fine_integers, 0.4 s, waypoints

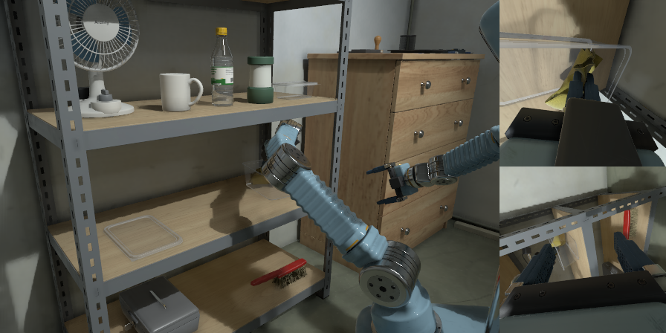R 476 139 525, 62 62 -47, -34 -33 -88, 94. L 623 517 528, 50 36 -79, 65 45 61, 7. Camera -692 465 942, 95 8 -29, 8 -100 0
47574,13892,52477,-19400,8066,-4826,9400,62287,51690,52839,12530,24179,8355,659

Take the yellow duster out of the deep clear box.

47565,13862,52473,-19399,8069,-4821,9400,61746,51031,59147,10682,20337,12975,454
